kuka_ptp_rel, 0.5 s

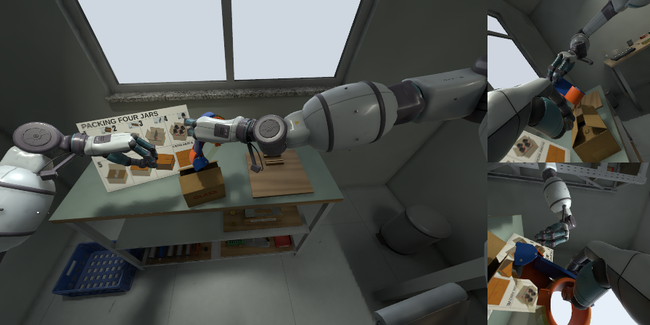R joints 115 53 -116 129 -31 -29 61, 662 -5 1167, 89 26 -38, -10 92 37, 14, tips 22 41 152, 33 77 154, 8 74 153. L joints 48 45 -20 102 110 -74 -55, 633 181 1074, 5 -49 -87, -8 86 -50, 0, tips 20 -55 151, 30 -65 154, 7 -62 152. Torso joints 523. Base. Head -14 46. Camera 162 -19 1498, 68 -17 -72, -25 -97 0

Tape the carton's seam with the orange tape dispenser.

R: PTP_REL {A1 -18.71, A2 -8.48, A3 6.52, A4 -0.94, A5 -21.33, A6 -29.50, A7 6.81}
R: GRIP(0.0)
L: PTP_REL {A1 -0.18, A2 -0.05, A3 -0.06, A4 -0.15, A5 -0.01, A6 0.01, A7 -0.15}
L: GRIP(0.3)
SET_torso({t1 1.0})
